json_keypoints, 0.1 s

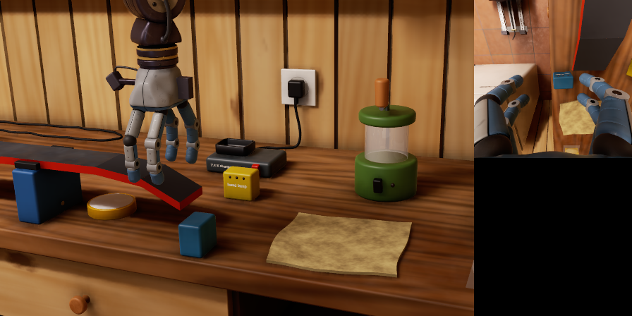R 674 485 1013, -1 -1 -100, -2 100 -1, 89, tips 18 -55 147, 18 50 147, -18 50 147, -18 -50 147. Base. Camera 1226 -374 1337, -43 85 -30, 90 43 -4
{"arm": {"points": [674.5, 486.4, 1133.0, 674.8, 430.9, 1013.5, 672.3, 539.8, 1012.6], "thumb": [18.4, -54.9, 147.0], "index": [18.4, 50.1, 147.0], "middle": [-18.4, 50.1, 147.0], "ring": [-18.4, -50.1, 147.0]}, "base": [0.0, 0.0, 0.000]}

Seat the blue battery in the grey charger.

{"arm": {"points": [696.2, 502.3, 1090.0, 697.0, 452.5, 970.0, 693.8, 552.1, 970.0], "thumb": [18.4, -46.9, 147.0], "index": [18.4, 47.1, 147.0], "middle": [-18.4, 47.1, 147.0], "ring": [-18.4, -47.1, 147.0]}}
